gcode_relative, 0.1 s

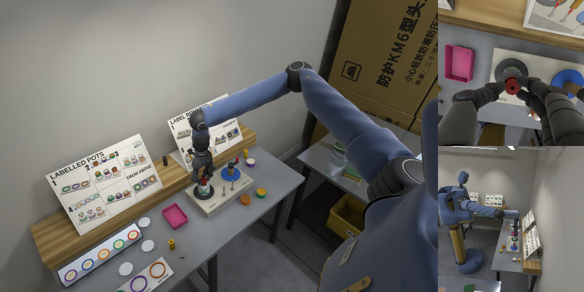R 774 -403 157, 1 -1 -100, -24 -97 1, 20, tips 0 -22 177, 15 20 178, -15 22 178. Base. Camera 279 354 1155, 35 -67 -66, -88 -47 0

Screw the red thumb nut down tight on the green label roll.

G91 G1 X0.1 Y-0.1 Z-3.8 A0.0 B0.0 C0.0 S5.1
